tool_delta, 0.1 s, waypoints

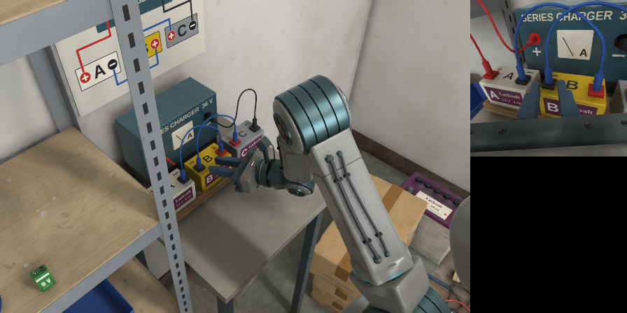R -51 786 734, -88 24 40, 41 0 91, 24. Base. Camera 907, 0 72 70, 100 1 0

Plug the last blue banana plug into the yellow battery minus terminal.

R506499494499500500540 B501500500
